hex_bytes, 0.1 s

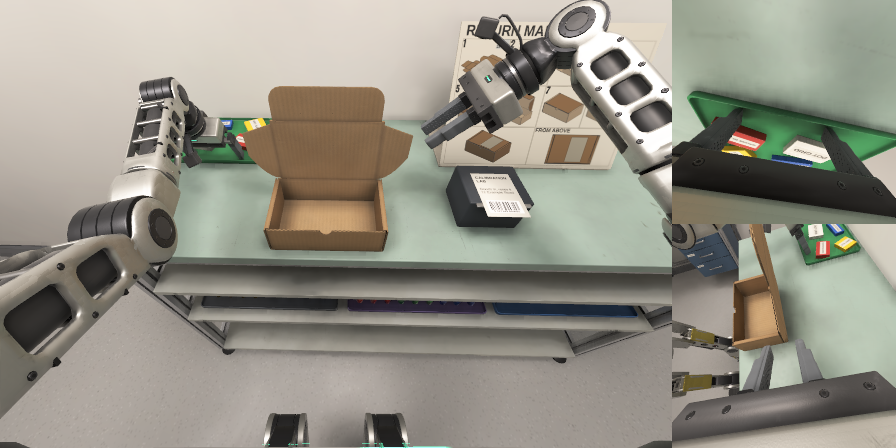R 168 272 418, -71 71 2, 2 0 100, 32. L -302 425 564, 1 90 44, -100 0 2, 110. Base. Head 0 52. Camera 444, 0 78 62, 100 0 0

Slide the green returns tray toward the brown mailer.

800800800800800800B588AD8067A9800800800000800800800800800
